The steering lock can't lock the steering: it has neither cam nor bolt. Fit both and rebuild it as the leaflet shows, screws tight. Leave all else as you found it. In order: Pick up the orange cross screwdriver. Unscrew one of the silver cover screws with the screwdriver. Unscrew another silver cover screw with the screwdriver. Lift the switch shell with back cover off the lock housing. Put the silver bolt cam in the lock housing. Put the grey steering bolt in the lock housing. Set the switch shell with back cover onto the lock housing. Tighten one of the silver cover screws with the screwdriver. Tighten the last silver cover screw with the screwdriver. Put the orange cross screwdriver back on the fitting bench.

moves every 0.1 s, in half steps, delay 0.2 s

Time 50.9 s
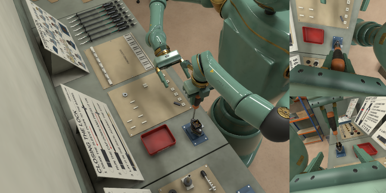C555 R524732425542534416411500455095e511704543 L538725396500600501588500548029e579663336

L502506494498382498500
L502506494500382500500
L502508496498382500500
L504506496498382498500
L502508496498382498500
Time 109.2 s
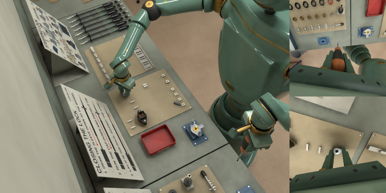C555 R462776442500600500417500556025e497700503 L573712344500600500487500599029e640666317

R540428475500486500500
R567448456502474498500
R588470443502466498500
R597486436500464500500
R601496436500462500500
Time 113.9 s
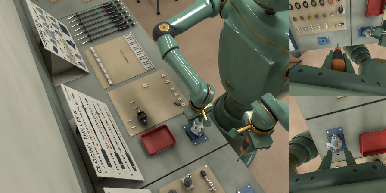C555 R541759394500600500413500451037e508691458 L574713344500600501487499599029e640666317

R452508602502450500500
R452510600502450500500
R454514598502452500500
R464524579502462500500
R480538546502478500500
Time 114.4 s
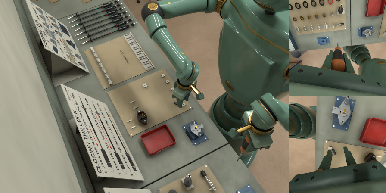C555 R529758418500600499441499419037e497684482 L574712344500600501487499599029e640666317

R493538519
hold
hold
hold
R500500500
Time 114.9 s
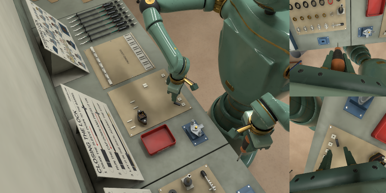C555 R523765430500600500457500410037e495686493 L574713344500600500487500599029e640666317

R498510500500500500478
R496530502500498500500
R496542504
R498542504
R500536502
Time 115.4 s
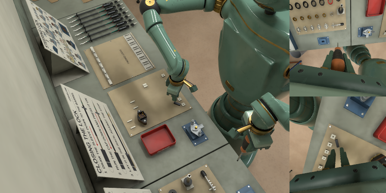C555 R523770430500600500457500410015e496688493 L574712344500600500487500599029e640666317

R500534500
R500524502
R500510502
hold
hold
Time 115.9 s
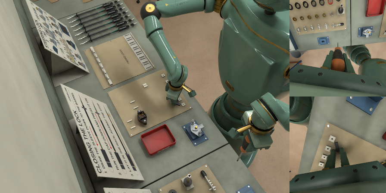C555 R522778430500600500457500410015e496694492 L573712344500600500487500599029e640666317

hold
R500498500500500500485
hold
hold
hold
R500484500
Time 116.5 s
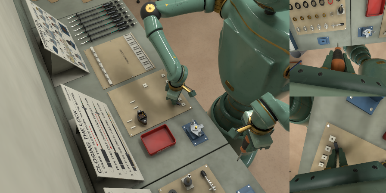C555 R522778430500600500457500410009e496694492 L574712344500600500487500599029e640666317

R502456500
R507432493500512500500
R517418483500532500500
R526426470500552500500
R535450459500572498500
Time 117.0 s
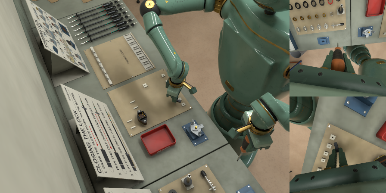C555 R523770430500600500454500411009e496689492 L573712344500600500487500599029e640666317

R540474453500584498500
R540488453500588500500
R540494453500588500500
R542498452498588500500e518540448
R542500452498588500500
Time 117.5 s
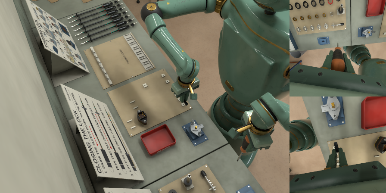C555 R532758419500600500409500459009e497689481 L573712344500600500487500599029e640666317

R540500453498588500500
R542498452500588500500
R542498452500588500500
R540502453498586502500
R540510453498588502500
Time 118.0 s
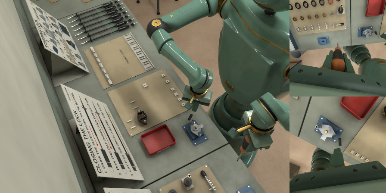C555 R543758406500600501408500539000e504698467 L574712344500600500487500599029e640666317

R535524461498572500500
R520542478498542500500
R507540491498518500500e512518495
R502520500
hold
